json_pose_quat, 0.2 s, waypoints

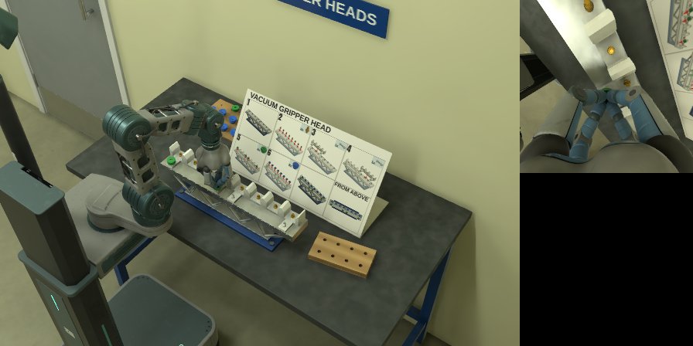R 333 -202 157, 0 0 -100, 26 -97 0, 7, tips 0 -13 157, 13 0 158, 0 13 157, -13 0 158. Base. Camera -648 -1170 1579, 55 44 -71, 60 -80 -3
{"arm": {"position": [0.333, -0.202, 0.157], "rotation": [0.001, 0.991, 0.132, 0.001], "gripper": 0.007, "thumb": [0.000, -0.013, 0.157], "index": [0.013, 0.000, 0.158], "middle": [0.000, 0.013, 0.157], "ring": [-0.013, 0.000, 0.158]}, "base": [0.000, 0.000, 0.000]}

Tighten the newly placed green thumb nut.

{"arm": {"rotation": [0.001, 0.936, 0.352, 0.002], "index": [0.014, 0.000, 0.158], "ring": [-0.014, 0.000, 0.158]}}
